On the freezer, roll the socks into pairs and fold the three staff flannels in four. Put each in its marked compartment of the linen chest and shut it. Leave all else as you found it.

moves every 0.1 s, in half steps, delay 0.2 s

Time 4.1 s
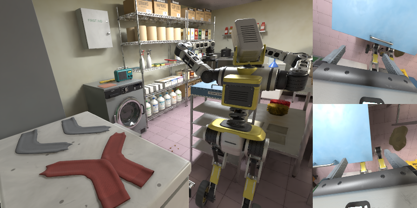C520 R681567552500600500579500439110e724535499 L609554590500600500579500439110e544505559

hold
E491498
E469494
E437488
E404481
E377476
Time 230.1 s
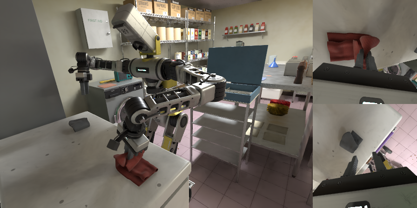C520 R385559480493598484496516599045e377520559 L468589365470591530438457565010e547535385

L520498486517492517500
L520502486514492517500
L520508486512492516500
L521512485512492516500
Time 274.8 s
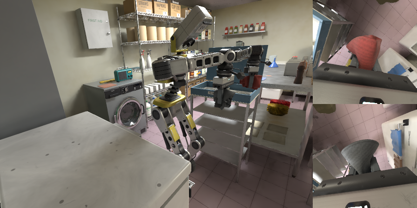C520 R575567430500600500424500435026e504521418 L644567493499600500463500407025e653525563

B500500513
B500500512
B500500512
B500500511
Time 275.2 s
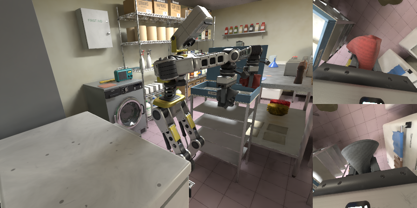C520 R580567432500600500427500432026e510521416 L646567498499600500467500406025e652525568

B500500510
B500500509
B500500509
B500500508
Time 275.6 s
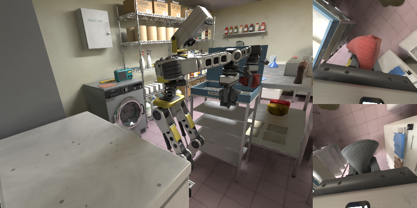C520 R583567434500600500429500430026e514521416 L647567501499600500470500405025e651525572

B500500506
B500500505
B500500504
B500500503
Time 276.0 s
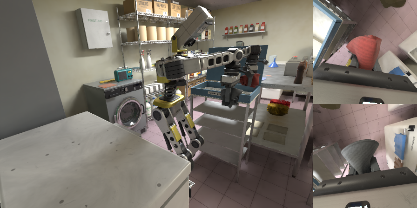C520 R586567435500600500430500428026e517521415 L648567504499600500472500404025e650525575

B500500502
hold
B500500504
B500500513
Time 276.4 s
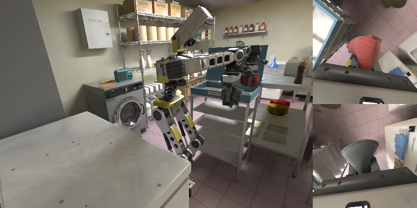C520 R587567436500600500431500428026e518521415 L648567505499600500473500404025e649525576

B500500527
L501500502 B500500540
B500500552
R501500502 L501500502 B500500561
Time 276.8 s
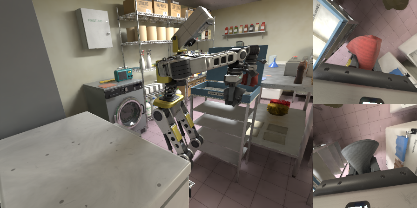C520 R594567440500600500436500423026e527521415 L651567514500600500480500402025e647525584

L501500502 B500500569
R501500502 B500500573
B500500574
B500500573
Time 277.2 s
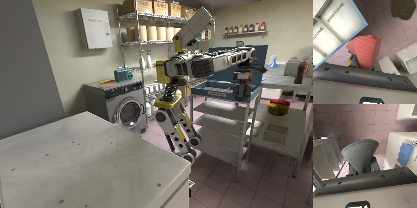C520 R611567452499600500451500413026e546521415 L654567535500600500497500400025e639525601

B500500497
hold
L496498486
hold
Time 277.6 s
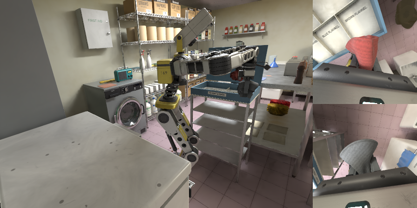C520 R619567461499600499459499409026e565521419 L654567547499600499506499400025e628525617

L504502511
hold
hold
hold
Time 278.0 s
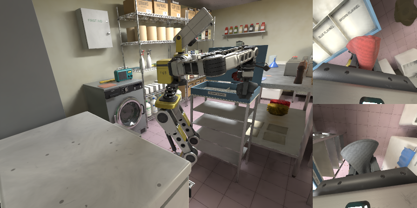C520 R617567459499600500458500409026e559521418 L654567545499600500505500400025e632525612

hold
hold
hold
hold
hold
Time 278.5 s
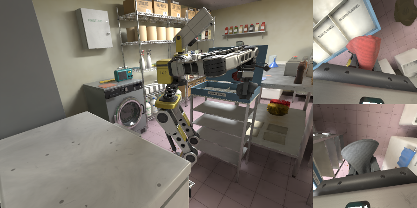C520 R617567459499600500458500409026e559521418 L654567545500600500505500400025e632525612

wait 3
E512498
E538494
E571489
E594485
E599484
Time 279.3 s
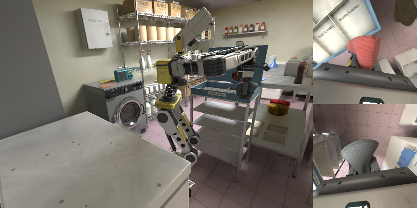C520 R617567459499600500458500409026e559521418 L654567545500600500505500400025e632525612

E581486
E550491
hold
hold
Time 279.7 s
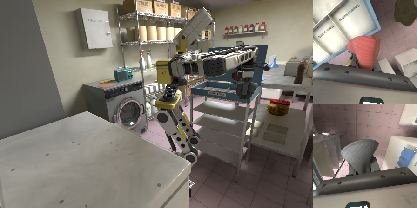C520 R617567459499600500458500409026e559521418 L654567545500600500505500400025e632525612

hold
hold
hold
hold
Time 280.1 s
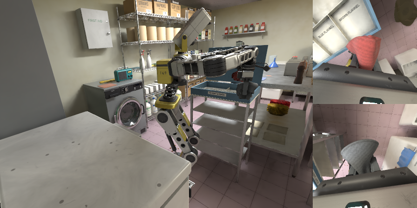C520 R617567459499600500458500409026e559521418 L654567545500600500505500400025e632525612

L506500509500498500500
R500500500500500500497 L512502521500494500497
R500500500500500500508 L522504539500486498496
L530504553500480498500
R500500500500500500508 L535504558502478498500
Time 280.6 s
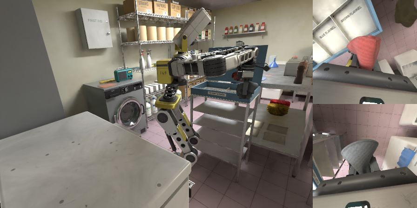C520 R617567459499600500458500409024e559521418 L656567548500600500508500400023e631525614

R500500500500500500506 L537506559502480498500
R500500500 L537508557500480498500
L535508556500478498500
L532510554502478498500
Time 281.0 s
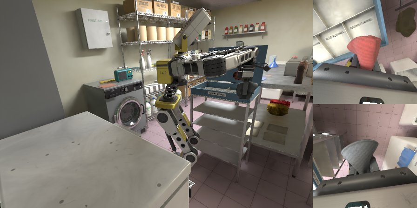C520 R617567459500600500458500409023e559521418 L663568560501600501524501403023e628526621

L532512552503480497500
L532512552503480497500
R500500500500500500506 L530512551500478498497e488498518
L529514547500478498500e491496514
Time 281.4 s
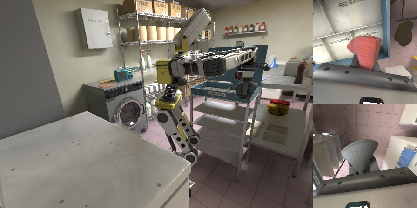C520 R617567459499600500458500409023e559521418 L671571572503600502539501408023e626527626

R500500500 L529514547500480498500
L527516545502480498500
L527520545502480498500
L528526541500482498500
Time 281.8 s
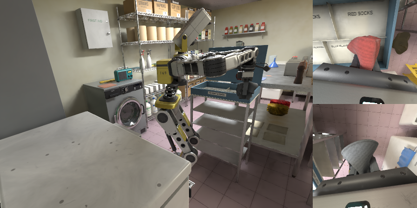C520 R617567459499600500457500409023e559521418 L677574582503600503553501415021e624527630

L527530538501484496500
L525538538501484496500
L523544536500484498500
L524550534500484498500
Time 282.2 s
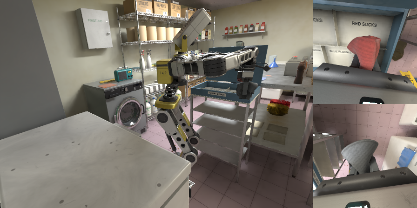C520 R617567459499600500457500409022e559521418 L683580591504600504563501423021e623529631

L522552529500486498500
L516540522500490498500
L509524514500494498500
L505510507
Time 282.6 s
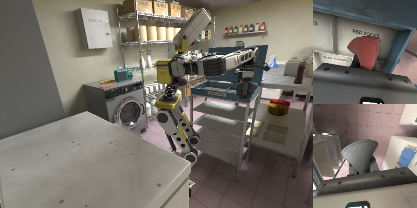C520 R617567459499600500457500409022e559521418 L688591598504600505572500430021e623533631

L502504502500498500500
hold
hold
hold
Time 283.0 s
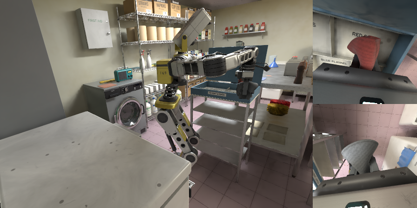C520 R617567459499600500457500409022e559521418 L689593599505600505573500432021e622534631

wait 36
L500504498
L500512498
L500524500
L500532500
L500536500
